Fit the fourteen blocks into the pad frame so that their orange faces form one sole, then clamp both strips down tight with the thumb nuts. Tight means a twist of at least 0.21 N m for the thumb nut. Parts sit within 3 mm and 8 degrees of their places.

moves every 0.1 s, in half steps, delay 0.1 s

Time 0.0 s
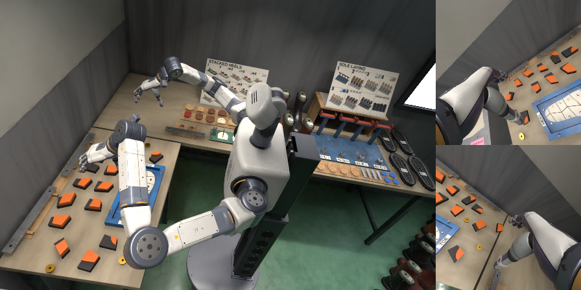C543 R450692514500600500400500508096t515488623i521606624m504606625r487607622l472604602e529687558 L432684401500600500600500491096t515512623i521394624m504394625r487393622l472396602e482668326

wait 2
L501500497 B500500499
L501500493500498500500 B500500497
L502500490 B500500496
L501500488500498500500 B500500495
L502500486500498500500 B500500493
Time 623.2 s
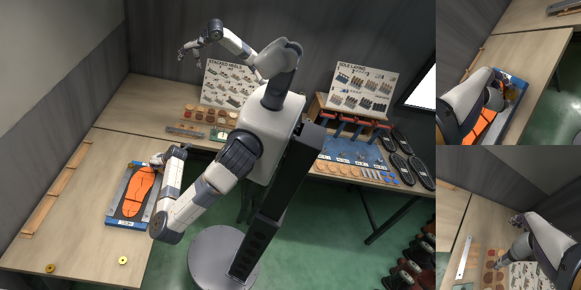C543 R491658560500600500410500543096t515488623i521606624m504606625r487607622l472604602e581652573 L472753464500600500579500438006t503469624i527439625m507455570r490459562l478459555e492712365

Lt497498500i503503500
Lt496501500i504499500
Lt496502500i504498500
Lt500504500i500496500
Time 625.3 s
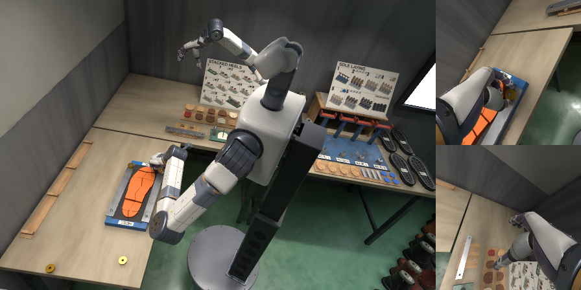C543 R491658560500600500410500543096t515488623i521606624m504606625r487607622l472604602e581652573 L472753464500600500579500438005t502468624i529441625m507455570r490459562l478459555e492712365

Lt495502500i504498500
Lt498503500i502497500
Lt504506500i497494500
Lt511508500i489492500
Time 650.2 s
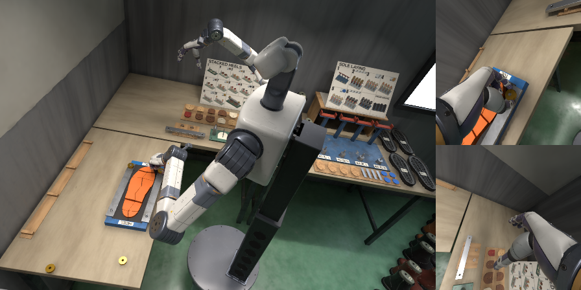C543 R491658560500600500410500543096t515488623i521606624m504606625r487607622l472604602e581652573 L472754464500600500579500438012t508472624i521436625m507455570r490459562l478459555e492712365

Lt500484498i500515496
Lt502485498
Lt496498500i503502500
Lt495501500i505499500
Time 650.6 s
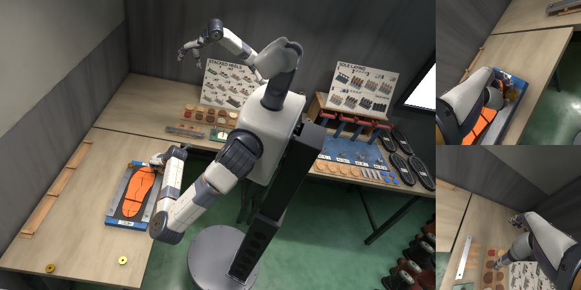C543 R491658560500600500410500543096t515488623i521606624m504606625r487607622l472604602e581652573 L472754464500600500579500438005t501468625i528440625m507455570r490459562l478459555e492712365

Lt497502500
Lt502505500i498495500
Lt510508500i491493500
Lt515508500i486493500
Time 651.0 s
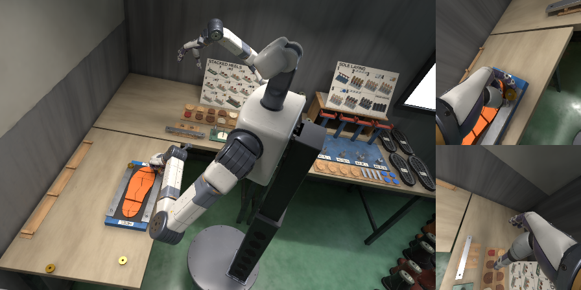C543 R491658560500600500410500543096t515488623i521606624m504606625r487607622l472604602e581652573 L472754464500600500579500438010t499471625i530437626m507455570r490459562l478459555e492712365

Lt513505499i487496499
Lt508498499i493502499
Lt504491498i498509498
Lt502486498i501514498
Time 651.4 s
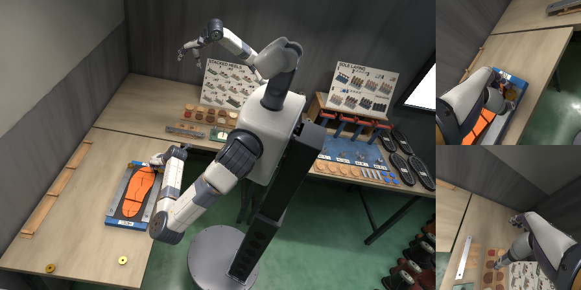C543 R491658560500600500410500543096t515488623i521606624m504606625r487607622l472604602e581652573 L472754464500600500579500438016t514475624i516433625m507455570r490459562l478459555e492712365

Lt499488498i502513497
Lt498488498
Lt497488497i503512496
Lt497487497i504513496
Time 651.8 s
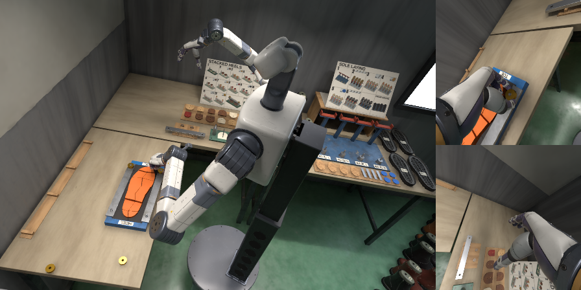C543 R491658560500600500410500543096t515488623i521606624m504606625r487607622l472604602e581652573 L472754464500600500579500438013t513473625i517435625m507455570r490459562l478459555e492712365

Lt496486497i504513496
Lt497485497i504514496
Lt497484498i503515496
Lt499484498i502515496
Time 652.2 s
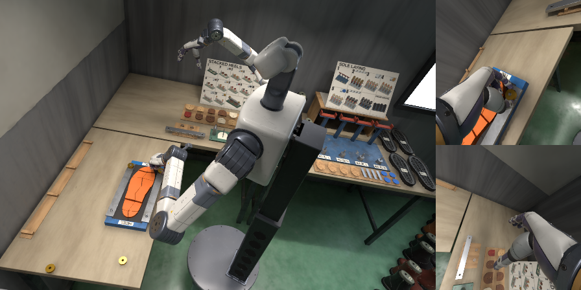C543 R491658560500600500410500543096t515488623i521606624m504606625r487607622l472604602e581652573 L472754464500600500579500438010t507472624i524437625m507455570r490459562l478459555e492712365

Lt500484498i500515496
Lt495497500i503503500
Lt494499499i504500500
Lt494501499i503498500
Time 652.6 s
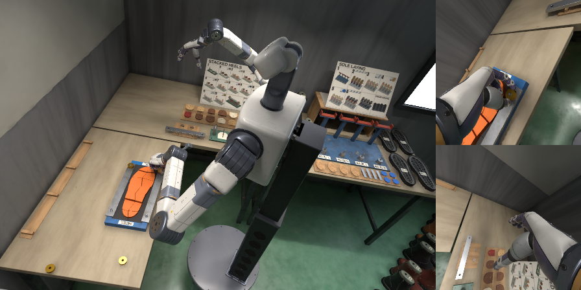C543 R491658560500600500410500543096t515488623i521606624m504606625r487607622l472604602e581652573 L472754464500600500579500438005t500468625i531441625m507455570r490459562l478459555e492712365

Lt499504500i500496500
Lt506507500i493493500
Lt513508500i487492500
Lt515506500i486494500
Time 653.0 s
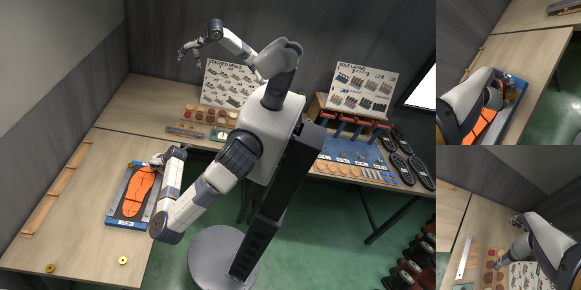C543 R491658560500600500410500543096t515488623i521606624m504606625r487607622l472604602e581652573 L472754464500600500579500438015t504474625i525434625m507455570r490459562l478459555e492712365

Lt511501500i491500500
Lt505494499i496507499
Lt502487498i500513498
Lt501487497i501513497
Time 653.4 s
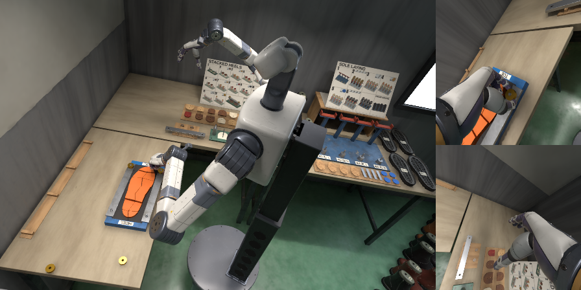C543 R491658560500600500410500543096t515488623i521606624m504606625r487607622l472604602e581652573 L472754464500600500579500438014t515474624i515434625m507455570r490459562l478459555e492712365

Lt498488498i502512497
Lt497488497i503512496
Lt497487497i504513496
Lt496486497i505513496
Lt495485497i505514496
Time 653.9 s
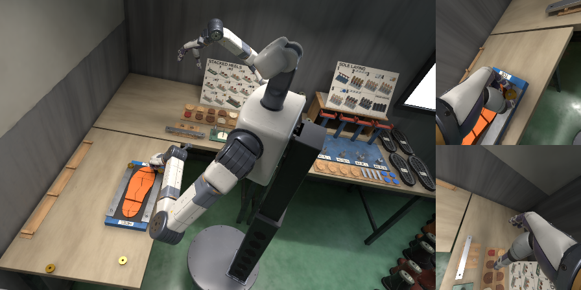C543 R491658560500600500410500543096t515488623i521606624m504606625r487607622l472604602e581652573 L472754464500600500579500438012t513473625i518435625m507455570r490459562l478459555e492712365

Lt495484497i504515496
Lt495484498i502515496
Lt496483498i500516496
hold
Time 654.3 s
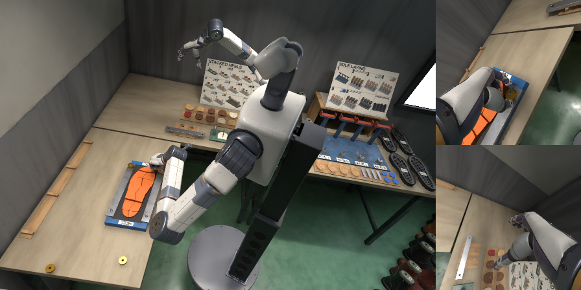C543 R491658560500600500410500543096t515488623i521606624m504606625r487607622l472604602e581652573 L472753464500600500579500438009t508471626i527439625m507455570r490459562l478459555e492712366

Lt498490498i499507498
Lt494496498i503500499
Lt490499498i505496500
Lt493501498i502495500
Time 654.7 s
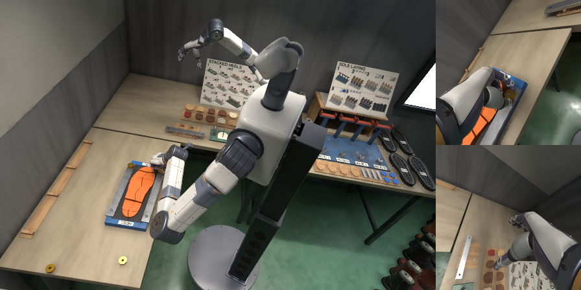C543 R491658560500600500410500543096t515488623i521606624m504606625r487607622l472604602e581652573 L473754464501600500579500438007t503470626i530442624m507455570r490459562l478459555e492712365

Lt503505499i496492500
Lt512508500i489492500
Lt515507500i486494500
Lt498499500i501501500
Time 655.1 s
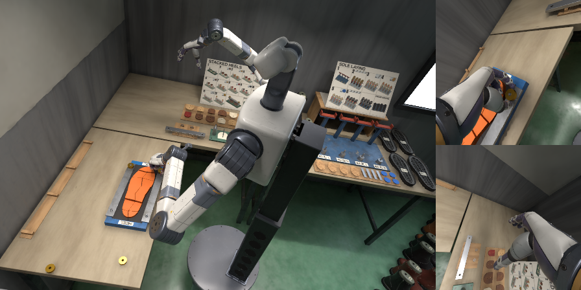C543 R491658560500600500410500543096t515488623i521606624m504606625r487607622l472604602e581652573 L472754464500600500579500438016t507475624i523433625m507455570r490459562l478459555e492712365

Lt499499500i501500500m500501502r500500502l500501502
Lt505500500i495498501m499501505r500501503l501502503
Lt509502500i492496501r500501503l500501502
Lt506505500i495495500r500500502l500500502
